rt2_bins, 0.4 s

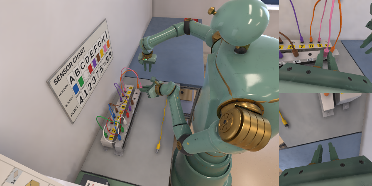R 466 -349 119, 1 -9 -100, 100 0 1, 21. L 459 -158 117, 85 -32 -42, -35 -94 0, 14. Base. Camera 269 549 836, 20 -67 -72, -97 -24 -5

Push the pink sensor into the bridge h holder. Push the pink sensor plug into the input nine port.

0 90 123 116 82 128 128 205 138 127 126 128 128 130 254 128 128 128
